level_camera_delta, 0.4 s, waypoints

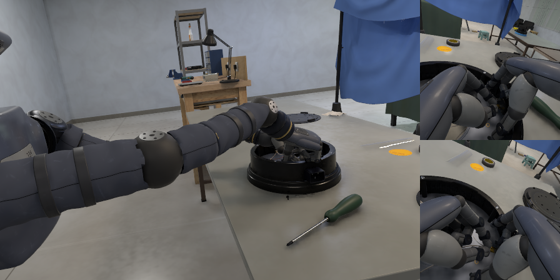R 229 304 749, 9 95 29, 99 -11 5, 59, tips 15 -5 124, 15 95 127, 6 43 74, -10 40 66, -22 39 60. L 218 293 756, 31 58 -76, -95 19 -24, 0, tips 14 -41 123, 17 -51 123, 6 -42 68, -9 -40 60, -21 -40 54. Camera 368, -3 27 96, 99 11 0

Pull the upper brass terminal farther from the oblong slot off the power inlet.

R498525502504502505501t500501500i499504498m500500500r502499497l500500500 L504509502500500501503t501508502i499491502m500499507r500500506l500501506
